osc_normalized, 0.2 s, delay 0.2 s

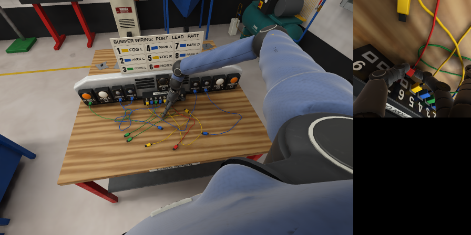R 814 -412 883, 25 0 -97, -38 92 -9, 66, tips 0 -17 178, 15 126 155, -15 16 178. Base. Head -30 53. Camera 121 -46 1751, 52 -30 -80, -51 -86 0

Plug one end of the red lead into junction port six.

[-0.012, 0.003, 0.020, 0.000, 0.000, 0.000, 0.34, 0.000, 0.000, 0.000, 0.000, 0.000, 0.000, 0.000, -0.015, 0.009, 0.000, 0.000, 0.000, 0.000, 0.000]
